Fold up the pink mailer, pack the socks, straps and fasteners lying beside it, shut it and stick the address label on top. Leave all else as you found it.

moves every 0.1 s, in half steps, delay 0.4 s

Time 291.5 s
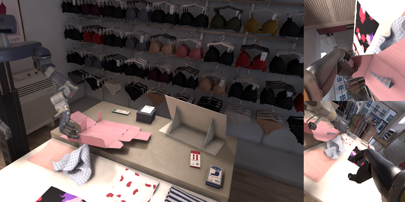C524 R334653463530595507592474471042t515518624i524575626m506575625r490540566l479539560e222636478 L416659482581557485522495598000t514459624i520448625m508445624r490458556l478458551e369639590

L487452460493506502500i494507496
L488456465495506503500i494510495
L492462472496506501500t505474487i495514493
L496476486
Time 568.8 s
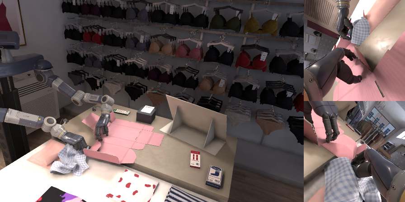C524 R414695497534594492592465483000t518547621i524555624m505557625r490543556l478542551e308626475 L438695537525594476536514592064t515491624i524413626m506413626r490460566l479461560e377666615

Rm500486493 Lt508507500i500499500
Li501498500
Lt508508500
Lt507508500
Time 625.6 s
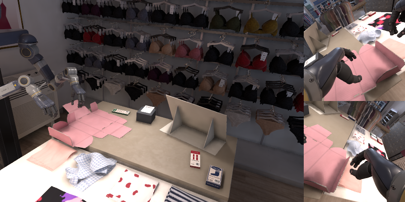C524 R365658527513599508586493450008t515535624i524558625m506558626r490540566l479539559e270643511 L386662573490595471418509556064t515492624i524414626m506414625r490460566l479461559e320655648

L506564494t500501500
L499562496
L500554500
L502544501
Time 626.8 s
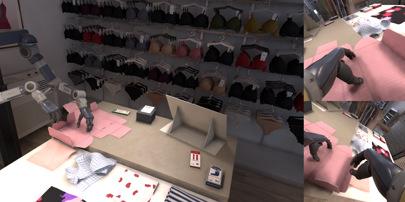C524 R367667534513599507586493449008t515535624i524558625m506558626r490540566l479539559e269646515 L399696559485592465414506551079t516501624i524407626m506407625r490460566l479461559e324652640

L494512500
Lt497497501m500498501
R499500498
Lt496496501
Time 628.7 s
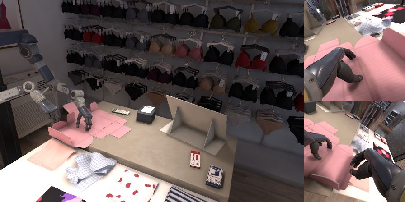C524 R365667535512599508587493452008t515535624i524558625m506558626r490540566l479539559e267648515 L396696561486593465413506548068t517491625i524409626m506408625r490459561l479460555e320655642

R492500506500496500500 L481512509t495510498
L485510508t495507498r500501501l500501501
R497500503 L490510505500500500500t495505499
Lt495503499
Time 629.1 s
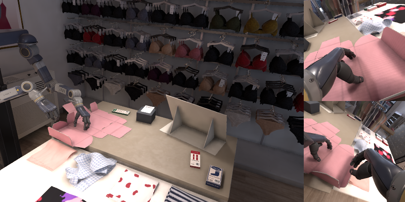C524 R362667536512599508589493456008t515535624i524558625m506558626r490540566l479539559e266648514 L392696564488592464410505544077t518498625i524407626m506406625r490459565l479460558e315658643

Lt495501499m500503500
hold
Lt495500500
Lt495499500m499503500
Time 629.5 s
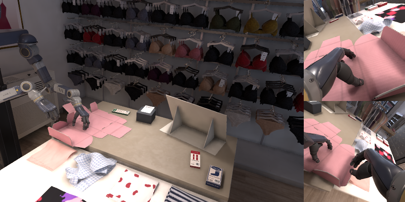C524 R362667537512599508590493457008t515535624i524558625m506558626r490540566l479539559e265648514 L391696564488592464410506543083t516504624i524407626m506405625r490460566l478461560e313659644

R499498502 Lt495498500
Lt495498500
Lt495497500
Lt495496501
Lm499502501
R502504501 Lt494495501
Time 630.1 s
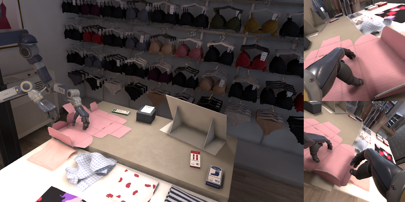C524 R362667537512599508590493457008t515535624i524558625m506558626r490540566l479539559e265648514 L390696564488592464410505543082t516503624i524407626m506407625r490460566l478461560e313659644

R515520500500506500500 Lt494495500
R527536500500512500500
R530548497500512500500 Lt495495500
R527554494500510500500 Lt495494500m500502500
R516552495
R506546494 Lt495493500
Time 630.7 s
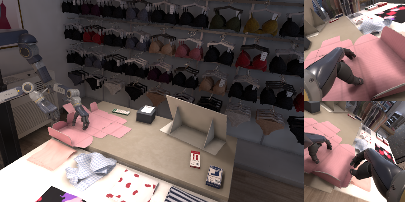C524 R364670537512599508589493454008t515535624i524558625m506558626r490540566l479539559e266648515 L390696564488592464410505543080t515502624i524407626m506407626r490460566l478461560e313659644

R498532487 Lt495492500
R492516479
R487506475e482504490 Lt495492500m500502500
R484502476e481504488 Lt495491500
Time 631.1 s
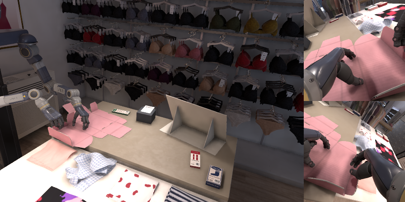C524 R369681536512599508586493449008t515535624i524558625m506558626r490540566l479539559e268649518 L390696564488592464410505543081t515502624i524407626m506407625r490460566l478461560e313659644

R484502476
R484506476
R485510474 Lt495492501
R485512474
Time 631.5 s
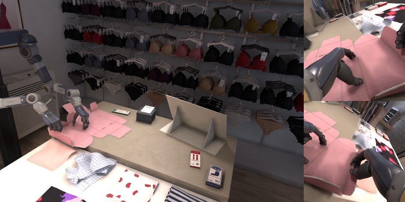C524 R367685531512599507586493449008t515535624i524558625m506558626r490540566l479539559e264651517 L390696565488592464410505543080t515501624i524407626m506406625r490460566l478461560e313659644

R487516475m500500499 Lt495492501
R488520478
R489524482
R490526484
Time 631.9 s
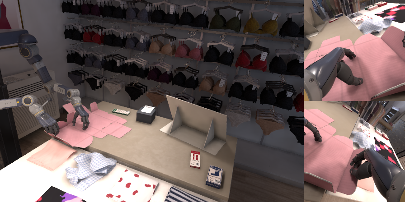C524 R364687526513599508586493449008t515535624i524558625m506558626r490540566l479539559e260652516 L390696565488592464410505543079t515500624i524407626m506407625r490460566l478461560e313659644

R491528489
R492526491m500501501 Lm500501501
R495514494
R498502499 Lt495492501
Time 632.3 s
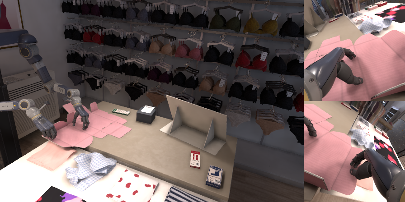C524 R361691522513599508586493449008t515535624i524558625m506558624r490540566l479539559e256654517 L390696565488592464410505543078t515500624i524407626m506407625r490460566l478461560e313659644

R503484509 Lt495492500
R509468517
R515462526e524484489
R516462530t500498500i500502500m500501500 Lt495492500
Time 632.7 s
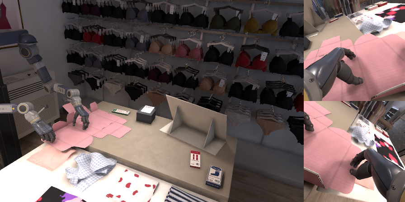C524 R360695520512599507586493449008t515535624i524558625m506559625r490540566l479539559e254655518 L390696565488592464410505543078t515500625i524407626m506407626r490460566l478461560e313659644

R514450536 Lm499500500
R508434542t500496500i500504500m500504500
R499426550502500499500t500495500i500505500m500505500
R488428555509500498500
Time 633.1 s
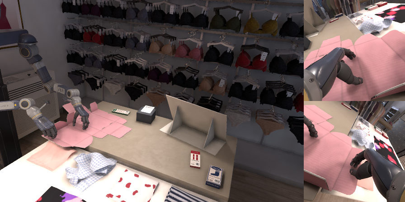C524 R362689524512599507586493449009t515535624i524558625m506559625r490540566l479539559e257653516 L390696565488592464410505543077t515499624i524407626m506407626r490460566l478461560e313659644

R469454560515500498500t500489500i500511500m500510500e498504506 Lm500499499
R456480562521500498500t500496500i500504500m500504500e475518513
R457492554521498498500t500490500i500510500m500510500e469524518 Lm500499500
R467494540516498496500t500492500i500508500m500508500e474518515 Lt496493500
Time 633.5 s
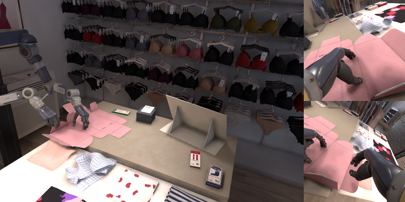C524 R363675534513599509586493449018t515530624i524563625m506564625r490540566l479539559e263651516 L390696564488592464410505543077t514499624i524407626m506407626r490460566l478461560e313659644

R483498522509500498500
R496500507
hold
hold
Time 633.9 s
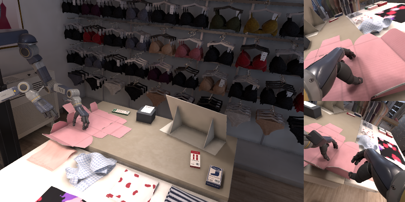C524 R355669546515596523586499449037t515521624i524573625m507573625r490540566l479539559e260654519 L390696565487592464410505543077t515499624i524407626m506406625r490460566l478461560e313659644

Lt496494501m500500501
hold
R499510502i500499500
R501530504
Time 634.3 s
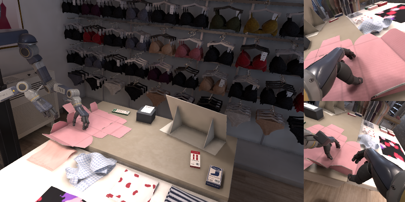C524 R353669548515595525586500449046t515516624i524578625m507577625r490540566l479539559e258655520 L390696565488592464410505543078t515499624i524407626m506407625r490460566l478461560e313659644

R503544505t500501500m500499500
R505548506i500499500 Lm500499500
R504548507t500503500i500498500
R502544507t501507499i500496499m500497499r500500498l500500499 Lt497494500
R502540507t500502500i500499500m500499500r499500500l500500501
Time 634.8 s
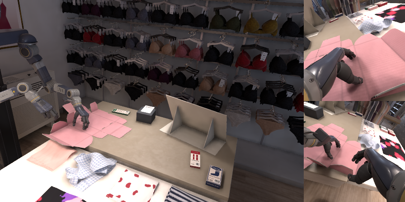C524 R353672549515596525586500449046t515516624i524577625m507578625r490540566l479539559e257656521 L390696565488592464410505543077t515499625i524407626m506407626r490460566l478461560e313659644

R501536504t500505500i500497500m500496500r500500499l500500499
R499528504t500500501i500500501m500499500r500500501l500500501 Lt497495500m500499500
Rt500498500
Rt500497500i500501500m500501500
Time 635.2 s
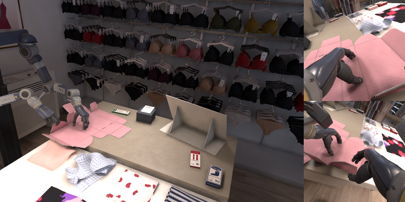C524 R354683550515596525586500449041t515520624i524575625m507576625r490540566l479539559e253658524 L390696565488592464410505543077t515499625i524407626m506407626r490460566l478461560e313659644

hold
R500500500t500504500i500494499m500496500
Ri500494500 Lm500499500
Rt500504500m500495500 Lt496495500
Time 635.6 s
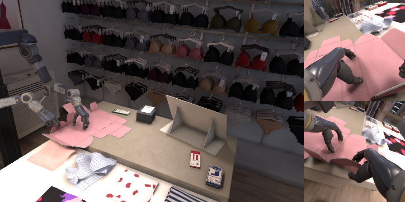C524 R354688551515596525586500449038t515521624i524574626m507574625r490540566l478539560e252659526 L390696565488592464410505543078t515499624i524407626m506407625r490460566l478461560e313659644

Rt500504500i500496500m500496500
Ri500495500m500496500
Rt500503500i500495500m500496500
Rt500504500i500495500m500496500
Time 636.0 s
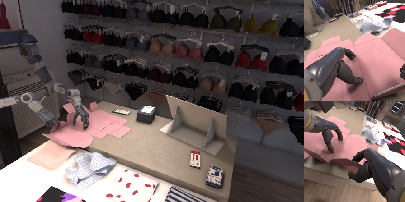C524 R355688551515596525586500449031t515523624i524569625m506570625r490540566l478539560e252659526 L390696565488592464410505543078t515499624i524407626m507407625r490460566l478461560e313659644

Rt500504500i500495500m500496500
Rt500504500i500495500m500495500 Lt496496500
Rt500504500i500494500m500495500 Lm500498500
Rt500504500i500494500m500495500
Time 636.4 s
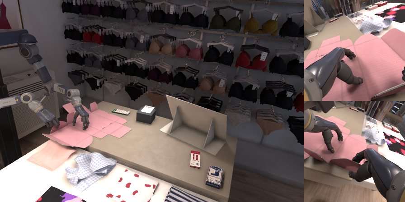C524 R355688550515596525586500449023t515527624i524563625m506565625r490540566l478539560e252659526 L390696565488592464410505543078t515499624i524407626m507407625r490460566l478461560e313659644

Rt500504500i500494500m500495500
Rt500504500i500494499m500495500
Rt499504500m500495500
Rt499504500i499498500m500495500 Lm499500500
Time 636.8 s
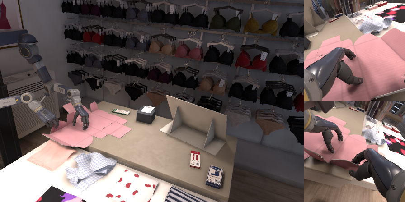C524 R355688550515596525586500449011t515532624i524557626m506559625r490540566l478539560e252659526 L390696565488592464410505543078t515500624i524407626m507406625r490460566l478461560e313659644

Rt500504499i499498499m500498499
Rt502515494i497492496m499495496r500500498l501501498
Rt503525489i496487494m499490494r500500497
Rt503527487i496486493m499488493r500500497l501500497
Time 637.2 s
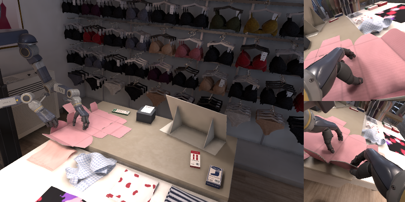C524 R355688550515596525586500449002t515536625i525552625m506553625r490540566l478539560e252659526 L390696565488592464410505543078t515500624i524407626m507406625r490460566l478461560e313659644

Ri497485493r500500497l500500497
Ri497484493r500500497
Ri496485494r500500497l500500498 Lm500501501
Ri493487494r500500497l501501498 Lt497496501
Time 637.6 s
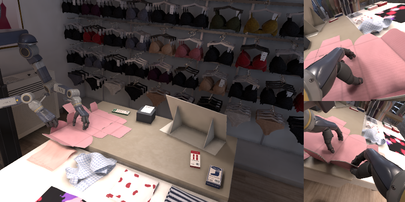C524 R355689551515596525586500449000t515539624i522551625m507552624r490540564l479540558e252659526 L390696565488592464410505543078t515500624i524407626m506406625r490460566l478461560e313659644

hold
Rt502528487m497490495r500501497l500501498
L495502503
Rl500500498 L495488503
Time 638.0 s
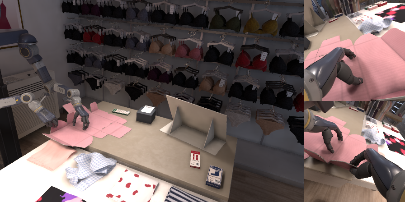C524 R355688550515596525586500448000t517538624i527549625m508550624r490540560l479540555e252659526 L390696565488592464410505543078t515500624i524407626m506406625r490460566l478461560e313659644

L498474501
Rt503528487r499501499l500501499 L498466501t501501500
R494498500 L493474502t503503499m500500499
R491498502500498500500 L490488505501498498500
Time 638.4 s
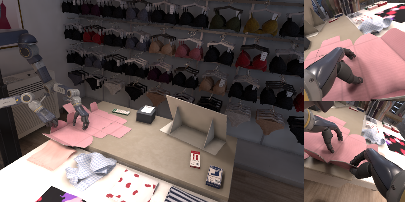C524 R355689550515596525586500448000t517538624i527549625m508550624r490541558l479541553e252659526 L390696565488593464410505543076t514498625i524407626m506407626r490460566l478461560e313659644

R489498503500496500500r500502499 L488498507500496500500
R489500503500496500500 L485500508500496500500
R487500502500496500500 L483500509500496500500t500501500
R484498504500494500500 L481500509500496500500
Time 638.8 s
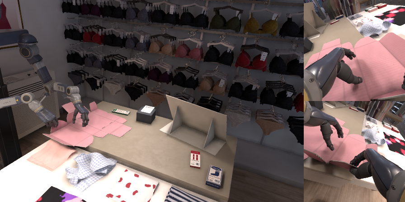C524 R354688550515596525586500449000t517538624i527549625m508551624r490542557l478542551e252659526 L390690565488593464410505543076t514498625i524407626m506407625r490460566l478461560e313659644

R484498505500494500500 L480498511500494500500
R484498505500494500500e488502498 L480498511500494500500
R484498504500494500500e488502498 L482500511500496500500
R484498504t504528487i492487494e489504503 L484502510500496500500
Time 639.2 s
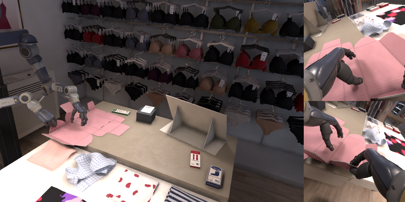C524 R352689551514596525587500451000t517538624i527549625m508551624r490543556l478542551e249660527 L387691567489593464409505540078t515500624i524407626m506407625r490460566l478461560e309660645

R488500505502496501500 L485500508500496500500
R491500503 L488498507
R493498502500498500500 L493498504500498500500
Ri500485493
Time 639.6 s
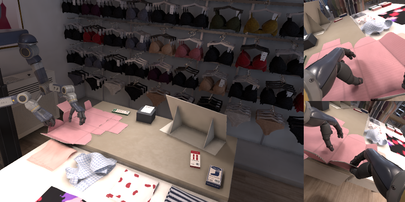C524 R349688552513596526589500455000t517538624i527549625m508551624r490543556l478542551e246661527 L383690569491593463407505536078t515500624i524407626m506407625r490460566l478461560e304662645

hold
hold
hold
L509510490500512500500
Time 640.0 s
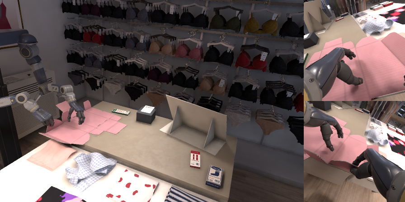C524 R347688553513596527590500457000t516538624i519550625m508551624r490543556l478542551e245661528 L381691570492593463406505534078t515500624i524407626m506407625r490460566l478461560e301663646

L518520482500520500500e543486505
R500500500 L514522488500514500500
Rt503527487 L507518498500506500500
L500516500
L498512501
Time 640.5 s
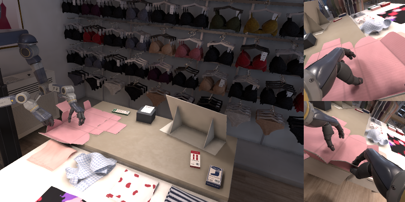C524 R347688552513596527590500457000t516538624i521550625m508551624r490543556l478542551e245661528 L383692568489593464408505540078t515500624i524407626m506407625r490460566l478461560e303663645

L498508501
L496508501
hold
hold
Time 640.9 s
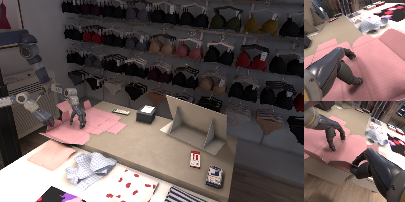C524 R348688552513596527590500457000t516538624i521550625m508551624r490543556l478542551e245661528 L384696567488593464410505544079t515501624i524407626m506407625r490460566l478461560e307661646

Rt503527487m497489493 L496508501t499499501m500499501
Rt501514495i500492497m498494497
R498498499t499500500i499500500m499500500
Rt500499500i500501500m500501500 Lt498499500
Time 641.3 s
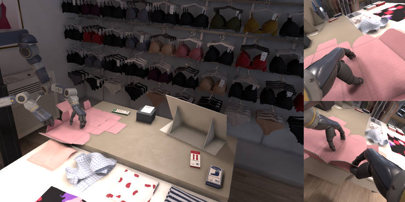C524 R347688552513596527590500457000t516538624i521550625m508551624r490543556l478542551e245661528 L384696568487593464410505544079t516500624i524407626m506407625r490460566l478461560e307661646

Rt500498500i499503500m501503500
Rt500497500i500504500m501504500
Rt500493500i500510500m501510500r500499502l500499501 Lt498498499
Rt500489500i501513500m500511500r500497503l500500503 Lt497498499
Rt500493500i502511500m499510500r500499505l500499504 Lm499498500
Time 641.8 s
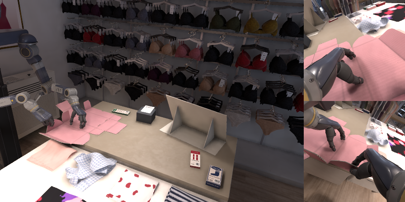C524 R347688552513596527590500457001t516536624i521552626m508552625r490543556l478542551e245661528 L385696568488593464410505544078t516500625i524407626m507407625r490460566l478461560e307661646

Ri502507500r500499503
Rr500500502l501498504
Rt499500500m498501500r500499505
Rl501499503
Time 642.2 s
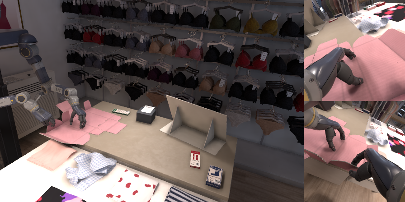C524 R347688552513596527590500457021t516527624i522562625m509564625r490541558l478541553e245661528 L384696568488593464410505544079t516500624i524407626m507407625r490460566l478461560e307661646

Rr500499503l500500502 Lt497498501
Rr500500502
R493498504t500493500i500508500m500508500
R483496509
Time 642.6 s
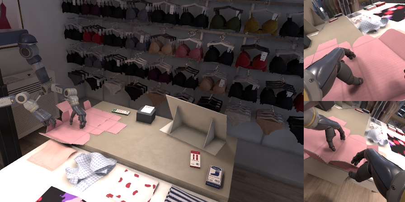C524 R347688552513596527590500457026t515526624i523567625m507567625r490540564l479539558e245661528 L384696568488592464410505544079t515500624i524407626m506407625r490460566l478461560e307661646

R473496513t500492500i500507500m500507500 Lt497497500
R471496514500502500500t500491500i500509500m500509500
R471494512i500507500m500506500
R471492512500500500500t500490500i500510500m500510500
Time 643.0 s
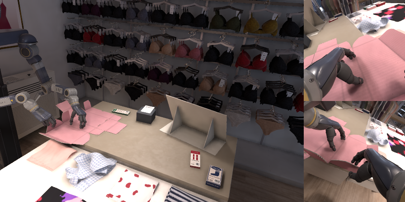C524 R346688553513596527590500457034t515523624i523571625m506572625r490540566l478539559e244661529 L384696568488593464410505544079t515500625i524407626m506406625r490460566l478461560e307661646

R473492513t500495500i500505500m500505500
R473496513t500491500i500508500m500509500
R473502513
R471506514m500505500 Lm500500501
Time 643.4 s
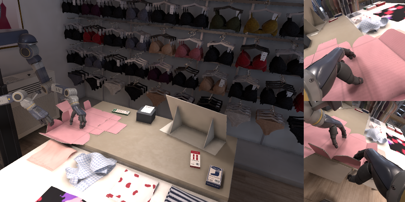C524 R340687555513596527590500456054t515513624i523581625m506581625r490540566l478539559e239664534 L384696568488592464410505544079t515500624i524407626m506406625r490460566l478461560e307661646

R473508515
R475510513
R478514512
R478518510m500498501 Lt496497500
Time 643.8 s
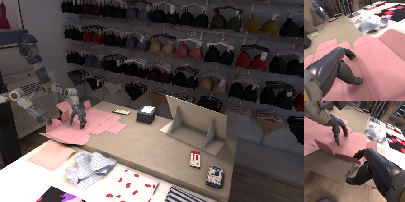C524 R335686558513595527590500456073t515504624i523590625m506592625r490540566l478539559e232665543 L384696568488592464410505544079t515500624i524407626m506406625r490460566l478461560e307661646

R481520509m500497501 Lm501500500
R483522509m500496500
R484524510m500496500e481490542
R488528507m500496500
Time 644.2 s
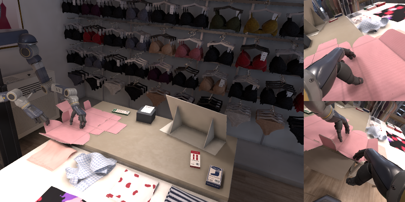C524 R329689561513595527590500456075t515503624i523591625m506594625r490540566l478539559e225665556 L384696568488592464410505544079t515500624i524407626m506406626r490460566l478461560e307661646

R493530504
R496530501 Lm499501500
R500532500
R502532499
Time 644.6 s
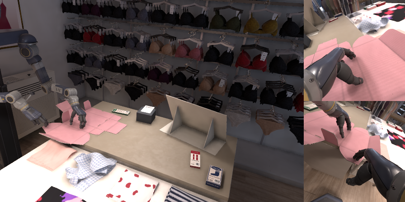C524 R326694563513596527590500456074t514502624i523591625m507592625r490540566l478539559e220662566 L384696568488592464410505544079t515500624i524407626m507406626r490460566l478461560e307661646

R505524497 Lt496496500
R502512499 Lm499500500
R498494499m499501500
R494474500 Lt496495500
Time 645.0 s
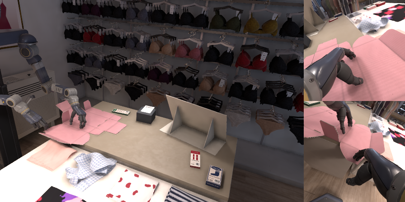C524 R326701563513596527590500456073t514502624i523591625m507589625r490540566l478539559e219661569 L384696568487592464410505544079t515501624i524407626m507407625r490460566l478461560e307661646

R496458501m499502500
R502450501
R507440498t501503500i500499500m501499500 Lt496495501
R510424495t501509500i500496500m501495499r500500498l501500499
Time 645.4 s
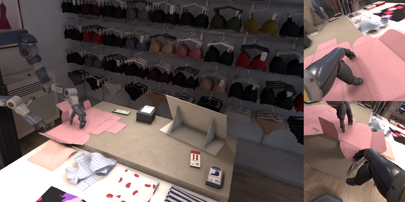C524 R326702563513596527590500456073t514502624i523591625m506589625r490540566l478539559e219662569 L384696567487592464410505544079t515501624i524407626m506407625r490460566l478461560e307661646

R510412495t501517500i500492500m500491499r500500497l501500497
R506408494t500505500i500495500m500495500r500500501l500500501
R501416496t500502500i500495500m500495501r500500501
R502432499t499500500i500499500m500499500l500500502 Lt497495500m500501500
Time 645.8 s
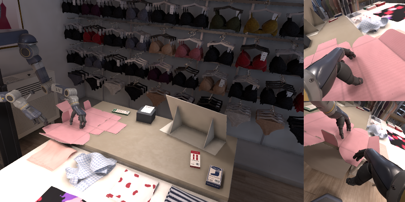C524 R326690562513596527590500456071t515504624i523590625m506589625r490540566l478539559e221663566 L384696567487592464410505544079t515500624i524407626m506406625r490460566l478461560e307661646

R504456501t500507500i500497500m500497500r500501499l500500499e549486429
R502480501t500501500i500499500m500499500r500501500l501500500e523492467
Rt500498500i500498500r500500501e505498491
hold
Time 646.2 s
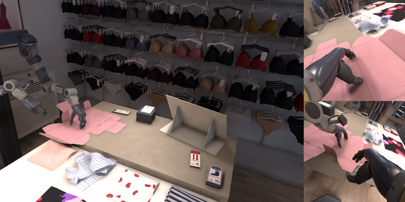C524 R328671561513596526590500456054t515513624i523583625m506582625r490540566l478539560e233665542 L384696567487593464410505544079t515500625i524407626m506407625r490460566l478461560e307661646

Lt497495500
Lm500501500
hold
R500500500
